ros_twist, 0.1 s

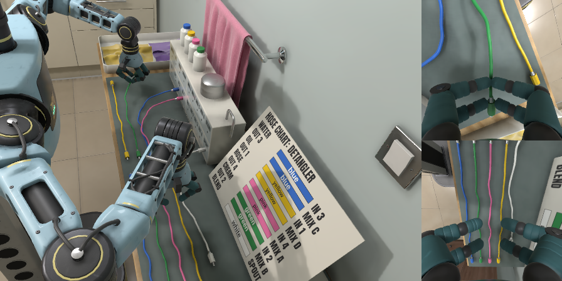R 363 -261 907, 0 0 -100, 100 0 0, 24, tips 19 -20 109, 19 20 109, -19 20 109, -19 -20 109. L 375 376 834, -1 0 -100, -84 54 0, 0, tips 19 6 110, 19 -8 110, -19 -13 109, -19 12 109. Base. Camera 224 -723 1590, 31 65 -69, 93 -34 10

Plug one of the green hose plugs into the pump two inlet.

right_twist: {linear: {x: 0.000, y: 0.000, z: 0.000}, angular: {x: 0.00, y: 0.00, z: 0.00}}
right_gripper: {position: 0.024}
right_thumb: {thumb_x: 0.000, thumb_y: 0.000, thumb_z: 0.000}
right_index: {index_x: 0.000, index_y: 0.000, index_z: 0.000}
right_middle: {middle_x: 0.000, middle_y: 0.000, middle_z: 0.000}
right_ring: {ring_x: 0.000, ring_y: 0.000, ring_z: 0.000}
left_twist: {linear: {x: 0.038, y: -0.018, z: -0.001}, angular: {x: 0.04, y: 0.00, z: -0.61}}
left_gripper: {position: 0.000}
left_thumb: {thumb_x: 0.000, thumb_y: 0.000, thumb_z: 0.000}
left_index: {index_x: 0.000, index_y: 0.000, index_z: 0.000}
left_middle: {middle_x: 0.000, middle_y: 0.000, middle_z: 0.000}
left_ring: {ring_x: 0.000, ring_y: 0.000, ring_z: 0.000}
cmd_vel: {linear: {x: 0.000, y: 0.000}, angular: {z: 0.00}}
